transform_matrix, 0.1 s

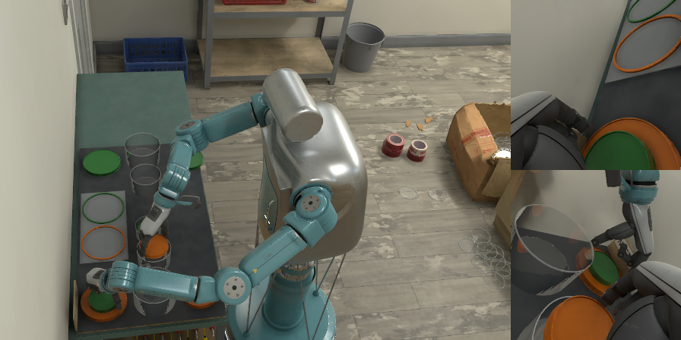R 512 119 94, 0 0 -100, 77 64 0, 54, tips 15 1 125, 15 95 126, 6 44 63. L 667 248 48, 1 -1 -100, -70 71 -1, 71, tips 15 12 123, 15 -104 124, 6 -43 74. Base. Camera 567 1257 1515, -20 -69 -69, -98 19 10
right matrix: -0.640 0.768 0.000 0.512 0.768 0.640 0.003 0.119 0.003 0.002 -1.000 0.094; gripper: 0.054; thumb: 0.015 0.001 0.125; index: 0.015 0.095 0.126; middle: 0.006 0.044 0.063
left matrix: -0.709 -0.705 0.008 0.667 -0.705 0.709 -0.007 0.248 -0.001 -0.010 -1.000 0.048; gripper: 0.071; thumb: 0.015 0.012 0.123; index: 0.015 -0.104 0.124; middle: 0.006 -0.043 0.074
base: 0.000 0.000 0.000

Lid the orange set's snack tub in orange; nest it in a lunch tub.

right matrix: -0.640 0.768 0.001 0.512 0.768 0.640 0.004 0.119 0.003 0.004 -1.000 0.087; gripper: 0.039; thumb: 0.016 0.030 0.123; index: 0.016 0.068 0.126
left index: 0.015 -0.106 0.124; middle: 0.006 -0.044 0.074
